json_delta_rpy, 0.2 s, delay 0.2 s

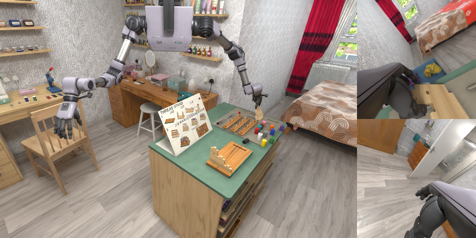R 592 -425 1009, 0 0 -100, 100 0 0, 96, tips 15 -12 123, 26 105 124, 5 106 125, -16 106 122, -40 102 103. L -146 738 829, -1 1 -100, 85 -53 -1, 29, tips 15 -15 124, 23 -73 126, 5 -44 67, -12 -41 60, -27 -39 54. Base. Camera 1326 117 1510, -87 -4 -49, -5 100 2

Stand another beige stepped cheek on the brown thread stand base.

{"left": {"position": {"x": 17.0, "y": 19.2, "z": 7.4}, "rotation": {"roll": -0.1, "pitch": -0.2, "yaw": 0.0}, "grip": 0.14}}
